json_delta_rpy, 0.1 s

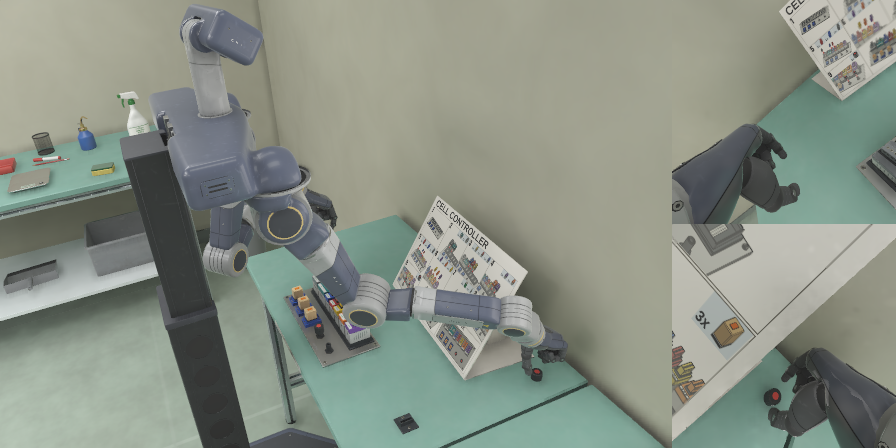R 584 -358 43, 0 0 -100, 98 20 0, 26, tips 15 19 124, 15 75 126, 6 43 74, -10 40 66, -21 39 60. L 330 321 145, 0 0 -100, -100 8 0, 24, tips 15 -19 124, 15 -73 125, 7 -43 74, -10 -40 66, -21 -39 59. Base. Camera -127 -1103 986, 29 82 -49, 92 -38 -9

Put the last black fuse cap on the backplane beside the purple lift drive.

{"right": {"position": {"x": 0.1, "y": -0.5, "z": -5.9}}}
